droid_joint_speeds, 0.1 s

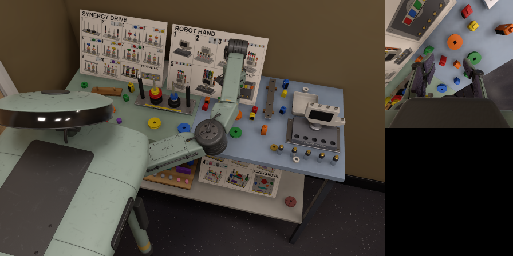R joints 71 105 -82 71 -78 102 -133, 726 -332 126, 0 0 -100, -69 -72 0, 64. Torso joints 576. Base. Camera -271 -419 1175, 60 15 -79, 25 -97 0

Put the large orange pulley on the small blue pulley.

[0.03, -0.10, -0.08, -0.09, -0.09, -0.09, -0.15, 0.46, 0.001, 0.000, 0.000, 0.00]
